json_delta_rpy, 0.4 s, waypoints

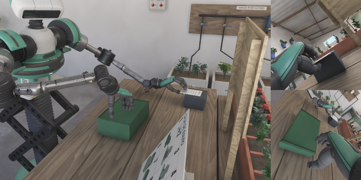R 545 -138 929, 0 0 -100, 21 98 0, 73, tips 15 2 124, 21 91 125, 4 90 125, -13 92 121, -27 91 108. L 730 340 859, 88 -2 -47, -47 2 -88, 18, tips 15 -30 124, 21 -62 126, 4 -62 125, -13 -62 122, -28 -64 110. Base. Camera 916 -908 1406, -33 85 -41, 93 36 0

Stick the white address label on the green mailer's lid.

{"right": {"position": {"x": 0.0, "y": -0.1, "z": 0.0}, "thumb": {"thumb_x": 0.1, "thumb_y": -0.1, "thumb_z": 0.0}, "index": {"index_x": 0.0, "index_y": -0.3, "index_z": 0.0}, "middle": {"middle_x": 0.0, "middle_y": 0.2, "middle_z": 0.0}, "ring": {"ring_x": 0.0, "ring_y": -0.5, "ring_z": 0.3}, "little": {"little_x": -0.2, "little_y": 1.6, "little_z": -0.1}}, "left": {"grip": 0.03, "thumb": {"thumb_x": 0.1, "thumb_y": -6.5, "thumb_z": 0.0}, "index": {"index_x": 0.0, "index_y": 9.8, "index_z": 0.1}, "middle": {"middle_x": 0.0, "middle_y": 8.1, "middle_z": 0.1}, "ring": {"ring_x": 0.0, "ring_y": 8.1, "ring_z": 0.1}, "little": {"little_x": 0.6, "little_y": 9.7, "little_z": 0.1}}}
